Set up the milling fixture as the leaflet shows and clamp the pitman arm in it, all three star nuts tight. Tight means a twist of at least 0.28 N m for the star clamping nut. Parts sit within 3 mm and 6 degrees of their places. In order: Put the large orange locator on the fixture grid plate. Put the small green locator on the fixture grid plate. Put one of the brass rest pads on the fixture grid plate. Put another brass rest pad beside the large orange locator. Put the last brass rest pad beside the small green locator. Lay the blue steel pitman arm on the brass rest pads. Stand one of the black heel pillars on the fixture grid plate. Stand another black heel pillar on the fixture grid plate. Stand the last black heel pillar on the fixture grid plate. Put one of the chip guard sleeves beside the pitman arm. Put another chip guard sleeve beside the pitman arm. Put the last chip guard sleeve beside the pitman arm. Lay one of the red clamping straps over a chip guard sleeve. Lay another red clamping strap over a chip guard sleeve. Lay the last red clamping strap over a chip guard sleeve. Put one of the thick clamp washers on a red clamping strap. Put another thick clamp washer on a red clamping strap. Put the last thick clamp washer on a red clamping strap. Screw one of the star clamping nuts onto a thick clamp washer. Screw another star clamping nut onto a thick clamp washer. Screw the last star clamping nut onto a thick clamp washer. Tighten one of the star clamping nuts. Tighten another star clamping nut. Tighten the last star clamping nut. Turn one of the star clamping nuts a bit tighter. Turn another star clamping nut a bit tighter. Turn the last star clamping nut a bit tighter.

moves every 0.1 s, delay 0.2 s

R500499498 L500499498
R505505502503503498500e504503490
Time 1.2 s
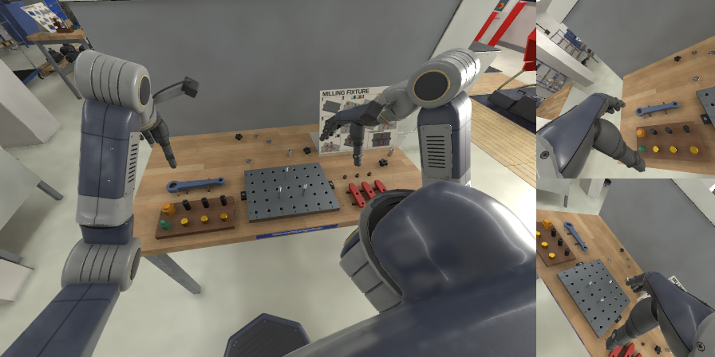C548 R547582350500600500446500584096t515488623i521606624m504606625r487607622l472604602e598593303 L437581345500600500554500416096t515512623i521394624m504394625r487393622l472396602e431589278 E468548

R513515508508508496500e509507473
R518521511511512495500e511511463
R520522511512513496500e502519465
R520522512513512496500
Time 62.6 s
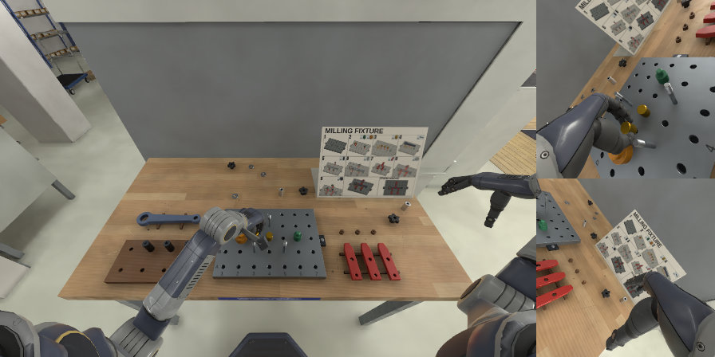C545 R636609332500600500455500589096t515488623i521606624m504606625r487607622l472604602e608606271 L490652333500600500451500413016t514469624i524439625m507436625r490457556l478458551e432632255 E500546

Lt502486496m500508497
Lt502485495
Li499508497
hold
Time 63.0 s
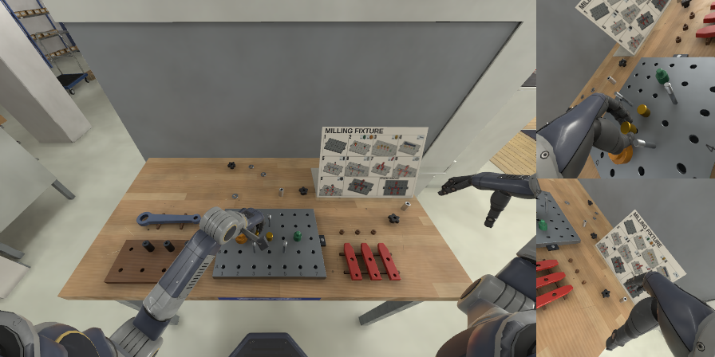C545 R636609332500600500455500589096t515488623i521606624m504606625r487607622l472604602e608606271 L490652333500600500451500413016t514469624i524439625m506436625r490457556l478458551e432632255 E500546

hold
hold
hold
hold
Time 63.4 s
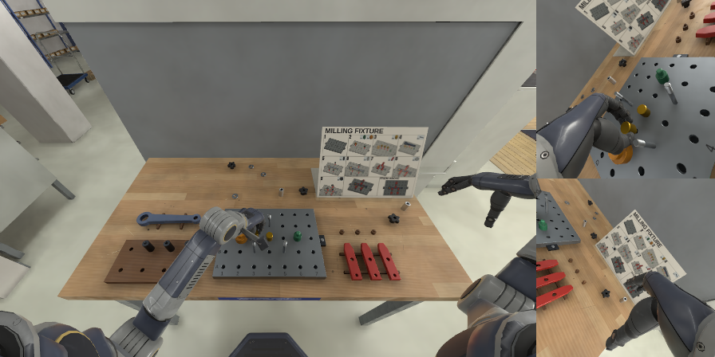C545 R636609332500600500455500589096t515488623i521606624m504606625r487607622l472604602e608606271 L490652333500600500451500413016t514468624i524439625m507436625r490457556l478458551e432632255 E500546

L498502501501500499500e498500499
L498505502501500498500e499501495
L498505501501500498500e501501495
L499503499
L499502500
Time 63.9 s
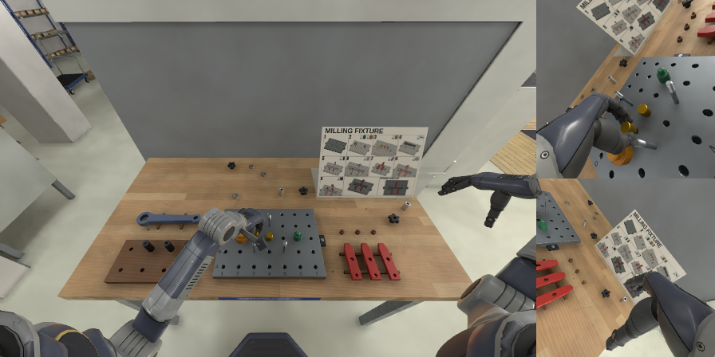C545 R636609332500600500455500589096t515488623i521606624m504606625r487607622l472604602e608606271 L490654334502600501451502413016t514468624i524439625m507436625r490457556l478458551e432632253 E500546

L499503500
L499504500
L499505499
hold
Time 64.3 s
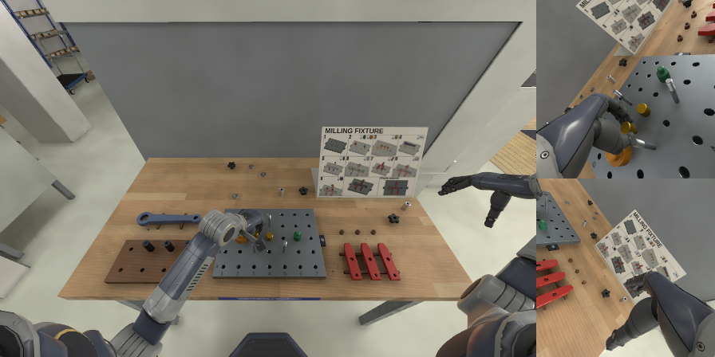C545 R636609332500600500455500589096t515488623i521606624m504606625r487607622l472604602e608606271 L490655334502600501451502413016t514468624i524439625m507436625r490457556l478458551e432633253 E500546

hold
hold
L500504499
L500508498
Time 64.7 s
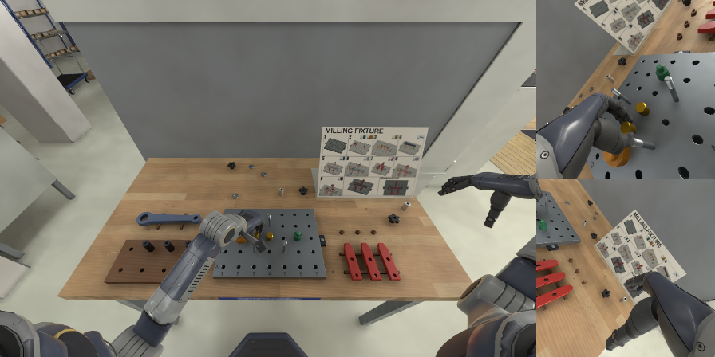C545 R636609332500600500455500589096t515488623i521606624m504606625r487607622l472604602e608606271 L490656334502600501451502413016t514468624i524439625m507436625r490457556l478458551e433633252 E500546

hold
L500501499
Lt503485496i498507498m499508497
hold
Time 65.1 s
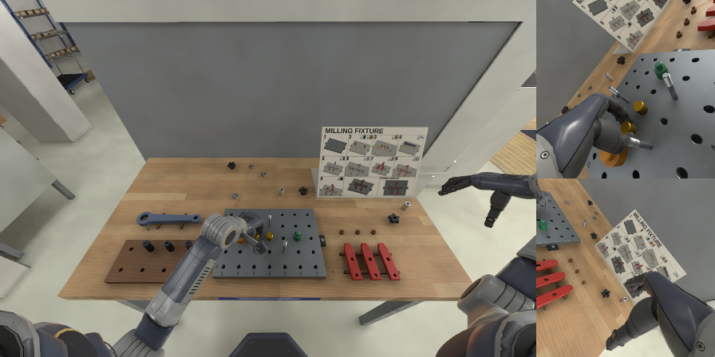C545 R636609332500600500455500589096t515488623i521606624m504606625r487607622l472604602e608606271 L490658334502600501451502413016t514469624i524440625m507436625r490457556l478458551e434633251 E500546

L499500499
hold
hold
Lt502489497i499505498m500505498
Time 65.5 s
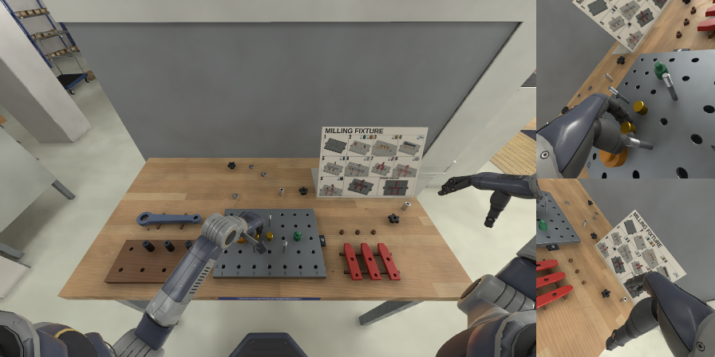C545 R636609332500600500455500589096t515488623i521606624m504606625r487607622l472604602e608606271 L490658334502600501451502413017t514469624i524439625m506436625r490457556l478458551e434633251 E500546

Lt501496499i500502499m500502499
L499499499t500501500i500499500m500499500
Lt500502500i500498500m500498500
L499498499t500503500i500497500m500497500
L499496500t500504500i500496500m500496500
L499487500t500508500i500491500m500493500r500502504l501502503
L497478499500501500500t501506500m500495500l500501503
L488472494500506500500t501504500r500502507l501502505
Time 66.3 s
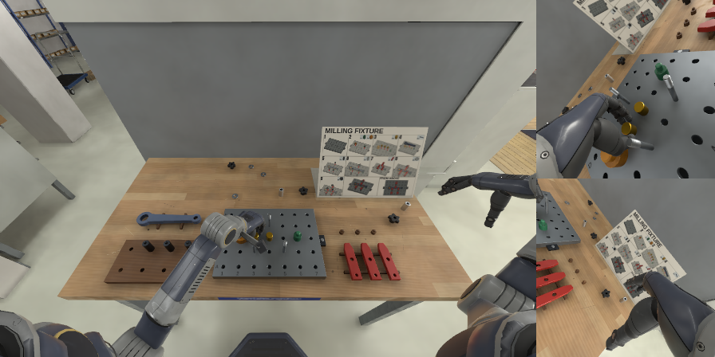C545 R636609332500600500455500589096t515488623i521606624m504606625r487607622l472604602e608606271 L490656334502600501451502413028t514474624i524433625m506430625r490457556l478458552e433633252 E500546

L479472488500512500500r500500504l500501503
L468482482499515500500t500501500r500500503e490499488
L459493479499517501500r500500502l500500502e497502476
L455500477500517501500r500500502e504504472
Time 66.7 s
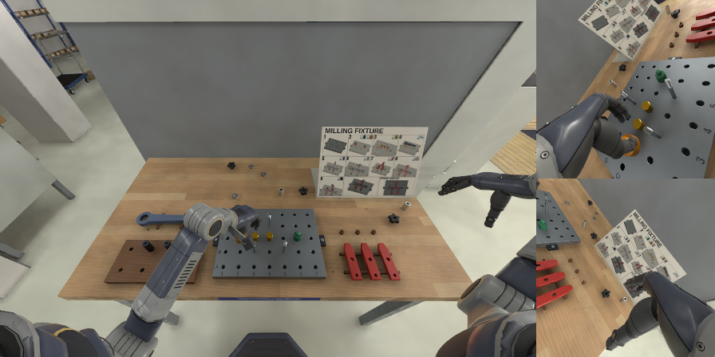C545 R636609332500600500455500589096t515488623i521606624m504606625r487607622l472604602e608606271 L482645330502600501439502421036t515478624i524428625m506427625r490459563l478460556e429632252 E500546

L454503477500517500500r500500502
L454504478499518500500r500500502l500500502
L455503478499518501500
L454502477499517501500r500501501
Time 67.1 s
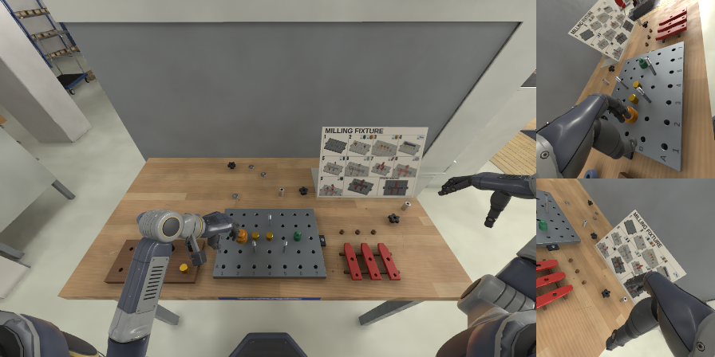C545 R636609332500600500455500589096t515488623i521606624m504606625r487607622l472604602e608606271 L463646321501600501421502439036t515479624i524428625m506427625r490459565l478460558e431633241 E500546

L454501476499517501500
L456500477499517501500l501501500
L460501480499515501500e476491495
L470508486499511500500e484494494
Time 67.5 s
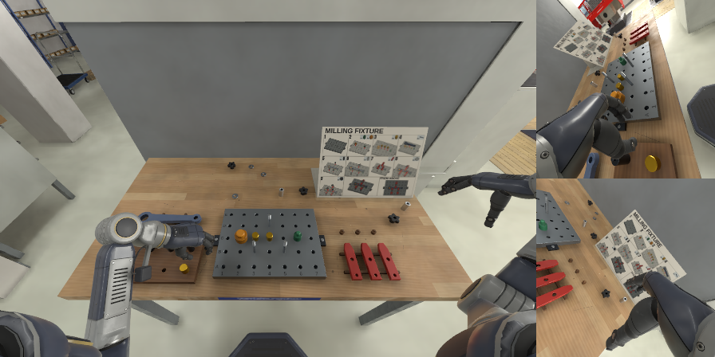C545 R636609332500600500455500589096t515488623i521606624m504606625r487607622l472604602e608606271 L444646311500600500408500462036t515479624i524428625m506427625r490460566l478461560e426632238 E500546

L481514491499507500500e495498495
L491510495e499500497
L498503498500501500500
L500500499
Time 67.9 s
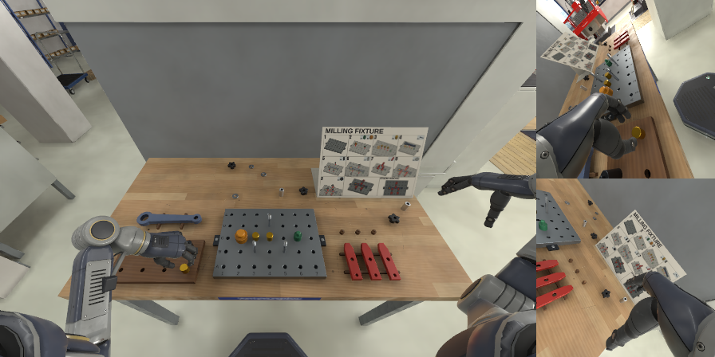C545 R636609332500600500455500589096t515488623i521606624m504606625r487607622l472604602e608606271 L435650306500600500404500472036t515479624i524428625m506427625r490460566l479461559e423630236 E500546

hold
hold
L498507499
L498515500500501500500
L500517500
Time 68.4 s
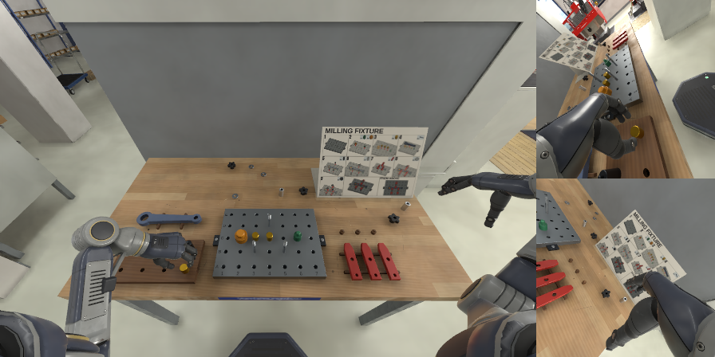C545 R636609332500600500455500589096t515488623i521606624m504606625r487607622l472604602e608606271 L435650306500600500404500473036t515479624i524428625m506427625r490460566l479461559e423630235 E500546

L500515499
L500512499
L500510499
hold
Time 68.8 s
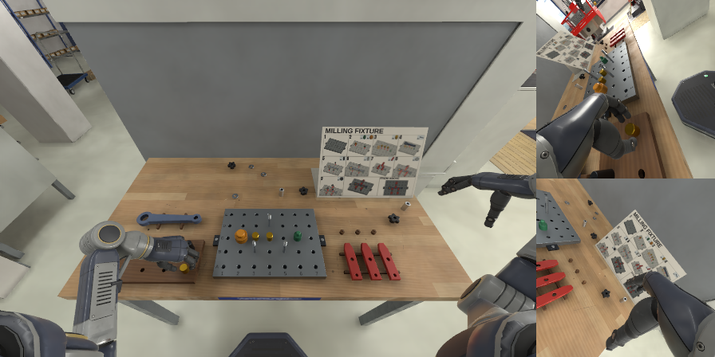C545 R636609332500600500455500589096t515488623i521606624m504606625r487607622l472604602e608606271 L435657307500600500404500473036t515479624i524428625m506427625r490460566l479461559e427632235 E500546

hold
hold
Lt500492500i500508500m500508500
Lt500498500i500501500m500501500
Lt501493499i500503500m500503499r500499499l500499499
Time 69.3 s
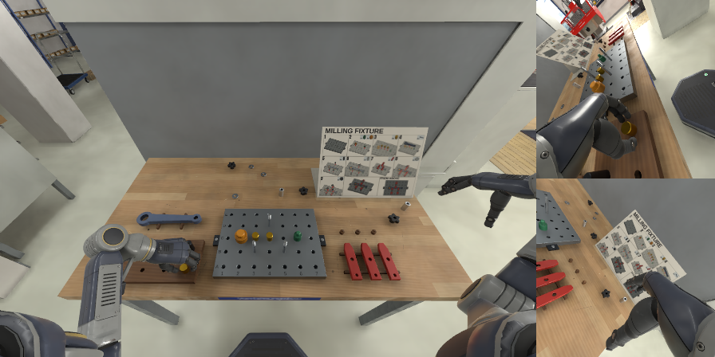C545 R636609332500600500455500589096t515488623i521606624m504606625r487607622l472604602e608606271 L435659307500600500404500474036t515479624i524428625m506428625r490460566l479461559e428632234 E500546

Lt500497500i500504500m500505500r500499500l500499500
Li500504500m500504500
Lt500498500i500505500m500504500r500500501l500500501
Lt500499500i500501500m501500500
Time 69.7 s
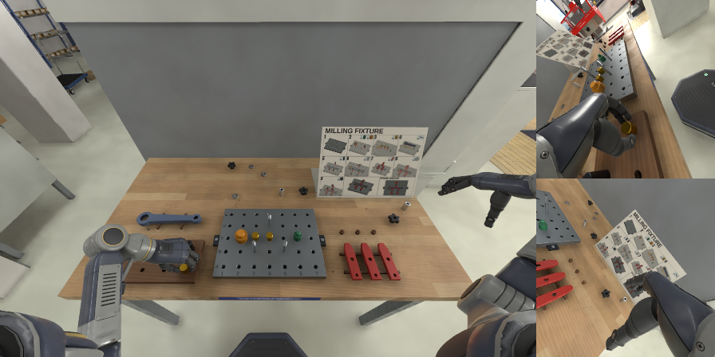C545 R636609332500600500455500589096t515488623i521606624m504606625r487607622l472604602e608606271 L435659307500600500404500474023t515472624i524434625m506434625r490459566l479460559e428632234 E500546

Lt501493498i499503499m500503499r500500498l500500499
Lt501487496i499505498m500506498r500500497l500500497
Lt501485496i499506498m500507497l501500497
Lt501486496i499507498m500507497r500500497
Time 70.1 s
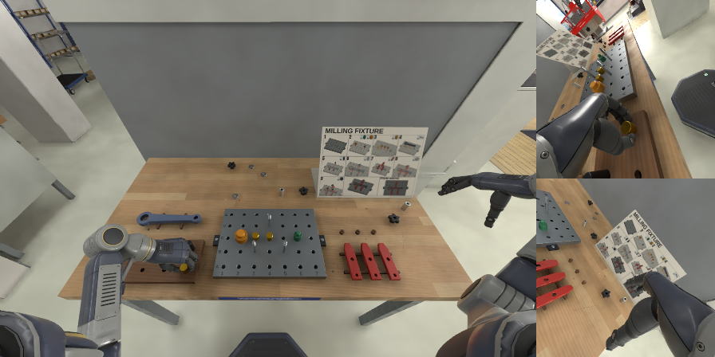C545 R636609332500600500455500589096t515488623i521606624m504606625r487607622l472604602e608606271 L435659307500600500404500474019t515470624i523437625m506436625r490459565l479460559e428632234 E500546

L500500499r500500497l501499498
Li499507498l500500498
Lr500500497l500500498
Ll500500498
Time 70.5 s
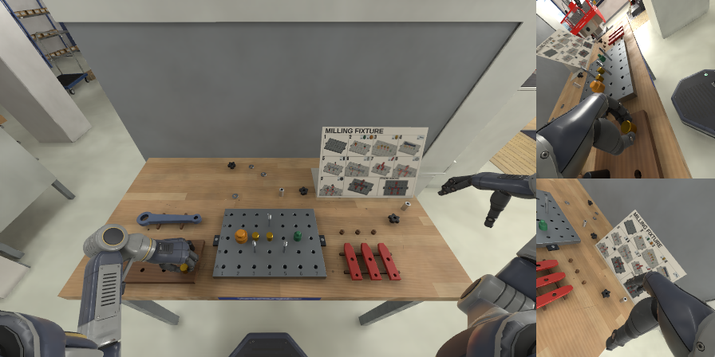C545 R636609332500600500455500589096t515488623i521606624m504606625r487607622l472604602e608606271 L435659307500600500404500473017t516469623i523437625m506437624r490460562l479460556e428632234 E500546

hold
Lr500499497l500499498
L500500499
hold
Lr499499499l500499499
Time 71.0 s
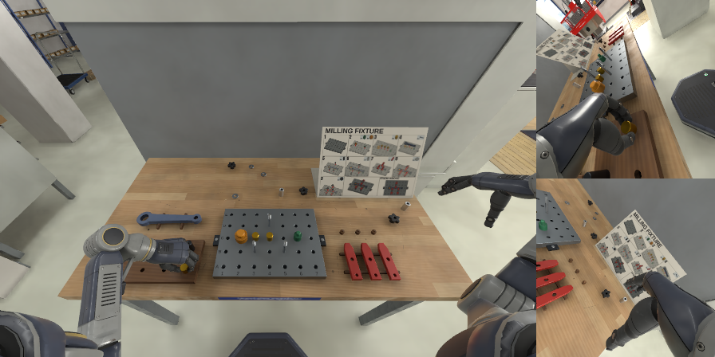C545 R636609332500600500455500589096t515488623i521606624m504606625r487607622l472604602e608606271 L435659307500600500404500474017t516469623i523438625m506437624r490459557l479459552e428632234 E500546

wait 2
L500496499t500486496r500499499l500500499
L500490499
L500485499
L501482500
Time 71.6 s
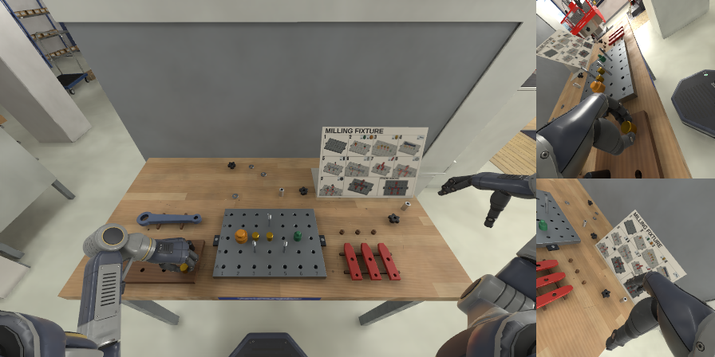C545 R636609332500600500455500589096t515488623i521606624m504606625r487607622l472604602e608606271 L435658307500600500404500473017t515469623i523438625m506437624r490458556l478458551e427632235 E500546

L502477501500503500500
L506474503500506500500e473490511
L521476508500510500500e464484516
L536480513500513500500e460478526
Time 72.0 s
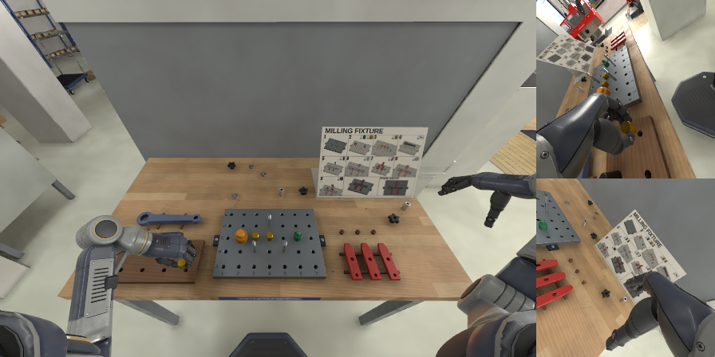C545 R636609332500600500455500589096t515488623i521606624m504606625r487607622l472604602e608606271 L437648308500600500402500478017t515469623i523437625m506437624r490457556l478458551e419629238 E500546

L546483514500515500500e470480537
L551486515501516499500e485485545
L551488516501516499500e495486550
L549488517500516499500
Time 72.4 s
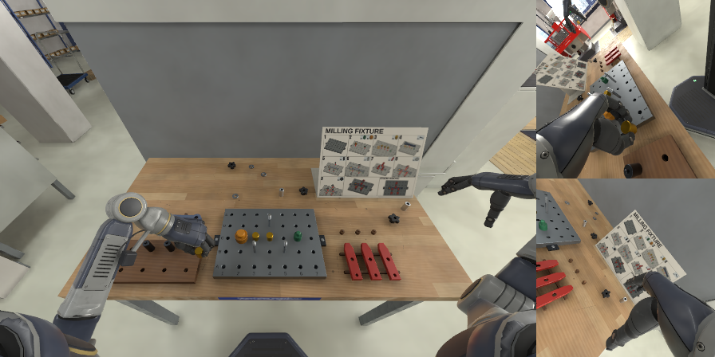C545 R636609332500600500455500589096t515488623i521606624m504606625r487607622l472604602e608606271 L455640314499600500400499500017t515469623i523438625m506437624r490457556l478458551e406621253 E500546

L549488517500516499500
L550489517501516499500
L549489516501515499500
L548489516501515499500
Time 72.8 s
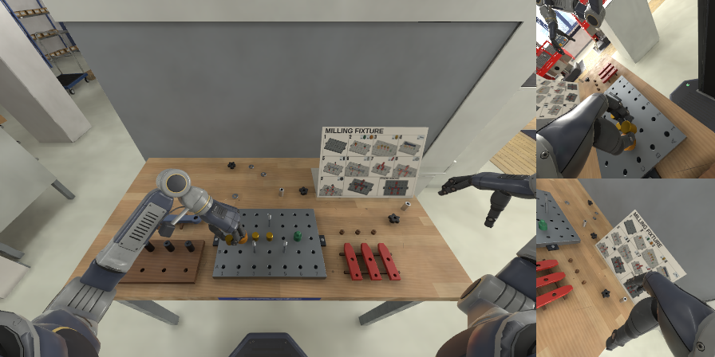C545 R636609332500600500455500589096t515488623i521606624m504606625r487607622l472604602e608606271 L477636322499600499403500524017t515469624i523438625m506437624r490457556l478458551e409613277 E500546

L547490515501516499500e530475546
L546494515501516500500
L544507515501516500500
L541520514500516499500
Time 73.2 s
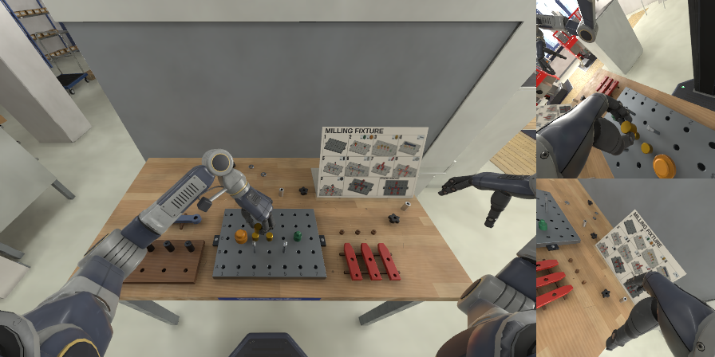C545 R636609332500600500455500589096t515488623i521606624m504606625r487607622l472604602e608606270 L498632330499600500412499547017t515469624i523438625m506437624r490457556l478458551e422603297 E500546

L530531510500514499500
L518537505501513499500
L507536501501510499500
L501529498501507500500
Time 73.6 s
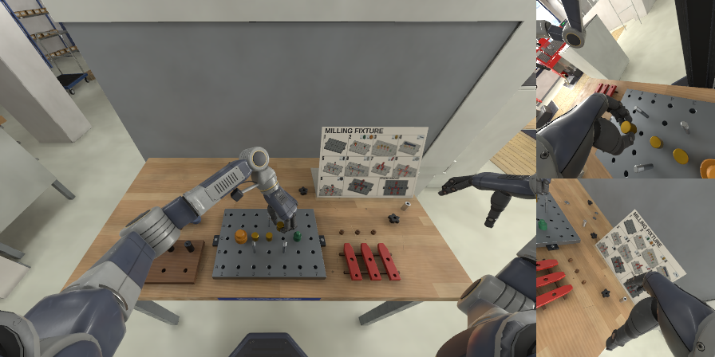C545 R635609332500600500455500589096t515488623i521606624m504606625r487607622l472604602e607606270 L512644335500600500424500565017t515469624i523438625m506437624r490457556l478458551e438600304 E500546

L498516497
hold
L499499499
hold
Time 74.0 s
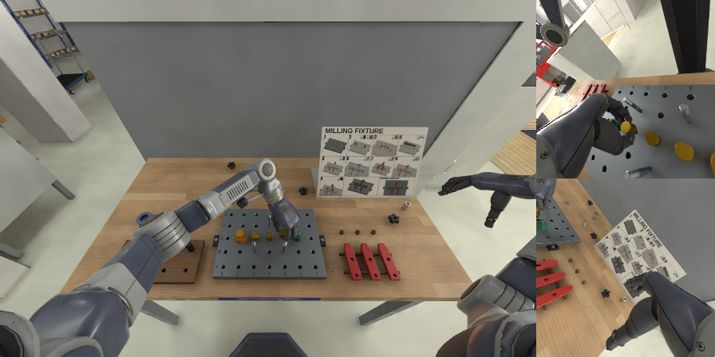C545 R635609332500600500455500589096t515488623i521606624m504606625r487607622l472604602e608606270 L513652334500600500429499570017t515469623i523438625m506437624r490457556l478458551e441602303 E500546

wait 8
Lt502486496r500499500
hold
hold
L499500499498500498500
L500502500497500497500
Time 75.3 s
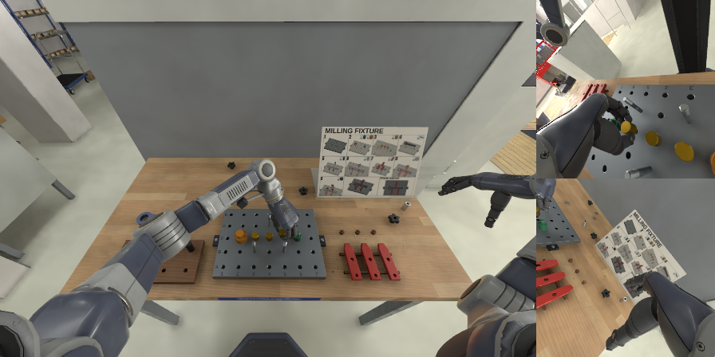C545 R635609332500600500455500589096t515488623i521606624m504606625r487607622l472604602e608606270 L513652334500600500428499570017t515469624i523437625m506437624r490457556l478458551e441602303 E500546

L501503500498500497500
L500503499
L500503498
L500503498
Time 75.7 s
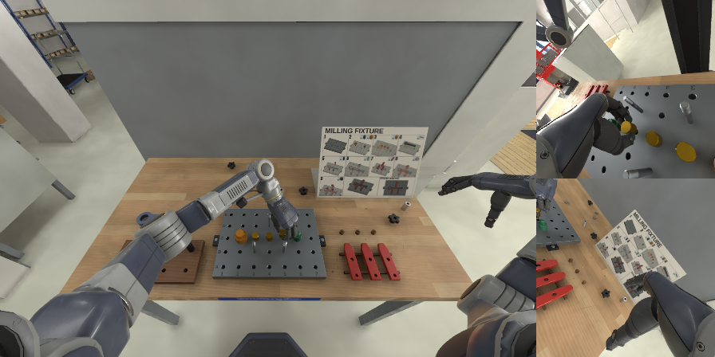C545 R635609332500600500455500589096t515488623i521606624m504606625r487607622l472604602e608606270 L513653335503600497428504570017t515469624i523437625m506437624r490457556l478458551e442602303 E500546

L500503499
L500503499
L500504499
L499505499
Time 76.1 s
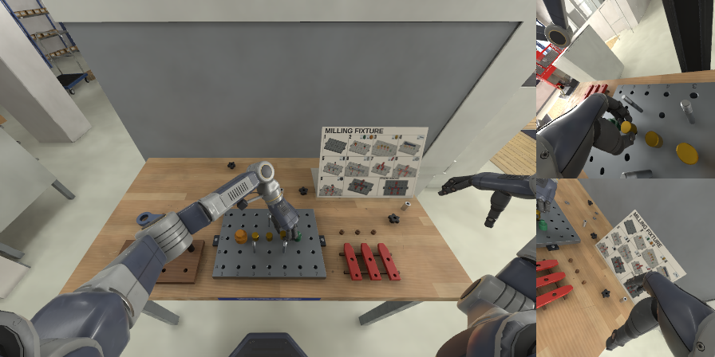C545 R635609332500600500455500589096t515488623i521606624m504606625r487607622l472604602e608606270 L514655335503600497428504570017t515469624i523437625m506437624r490457556l478458551e443603303 E500546

hold
hold
L498503499
hold
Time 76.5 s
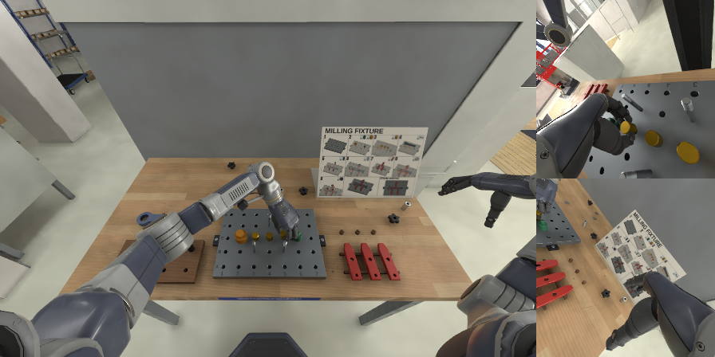C545 R636609332500600500455500589096t515488623i521606624m504606625r487607622l472604602e608606271 L514656335504600498428504570017t515469624i523438624m506437624r490457556l478458551e443603303 E500546

L497503498
L497503497
L498503497
L500503497
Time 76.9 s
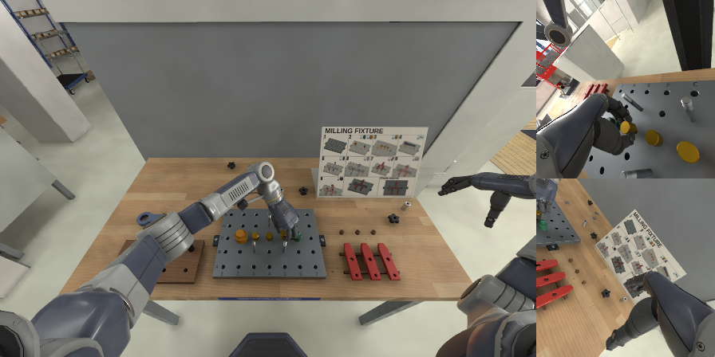C545 R635609332500600500455500589096t515488623i521606624m504606625r487607622l472604602e607606271 L514656335504600497428504570017t515469624i523438624m506437624r490457556l478458551e443603303 E500546

L500503498
L500503499
L500503500
L499503501
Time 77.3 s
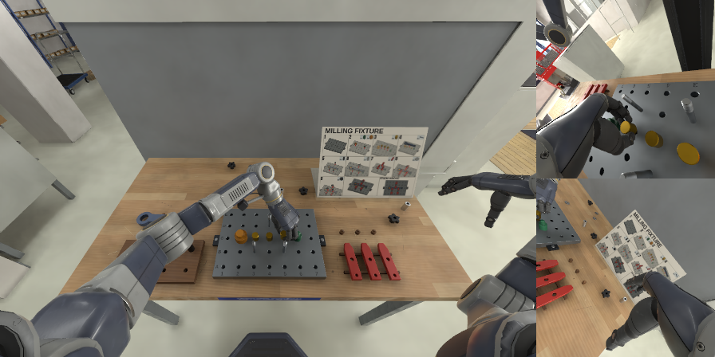C545 R636609332500600500455500589096t515488623i521606624m504606625r487607622l472604602e608606271 L514656335504600498428504570017t515469624i523438624m506437624r490457556l478458551e443603303 E500546

L498504499
hold
hold
L498504498
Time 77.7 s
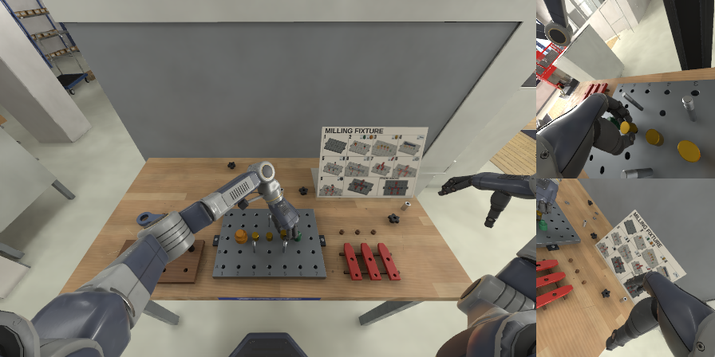C545 R636609332500600500455500589096t515488623i521606624m504606625r487607622l472604602e608606271 L514656335504600497428504570017t515469624i523438624m506437624r490457556l478458551e444603303 E500546

hold
hold
L498504498500501501500
Lt500486496m499505499
